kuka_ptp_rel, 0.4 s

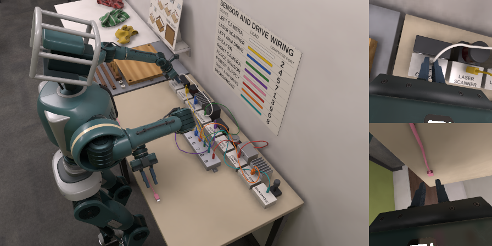R joints 86 -4 -137 117 92 -93 32, 214 -177 52, 0 -77 -63, 100 1 -1, 25. L joints 73 49 -96 57 84 -38 12, 642 430 55, 51 0 -86, -1 -100 -1, 9. Torso joints 438. Base. Camera -12 -936 1167, 33 64 -70, 89 -46 0

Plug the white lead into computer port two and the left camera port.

R: PTP_REL {A1 -0.01, A2 -0.01, A3 -0.01, A4 0.06, A5 -0.02, A6 0.01, A7 0.10}
L: PTP_REL {A1 0.04, A2 0.10, A3 -0.02, A4 0.16, A5 -0.10, A6 0.00, A7 0.12}
L: GRIP(24.2)
